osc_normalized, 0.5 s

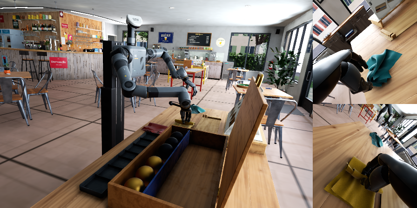R 566 -151 27, 0 5 -100, 1 100 5, 1, tips 17 41 121, 24 58 124, 6 59 125, -13 56 121. L 500 309 129, -1 0 -100, -100 2 1, 40, tips 16 -19 124, 26 -75 125, 6 -75 124, -15 -75 121. Base. Camera 848 -1445 495, -34 90 -26, 93 37 6

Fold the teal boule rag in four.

[0.017, -0.064, -0.011, -0.065, 0.010, -0.018, 0.51, -0.003, -0.079, 0.013, 0.007, 0.063, 0.012, 0.000, 0.048, 0.004, -0.003, 0.043, -0.001, 0.000, 0.000, 0.000, 0.000, 0.000, 0.000, 0.17, 0.000, 0.000, 0.000, 0.000, 0.000, 0.000, 0.000, 0.000, 0.000, 0.000, 0.000, 0.000, 0.000, 0.000, 0.000]
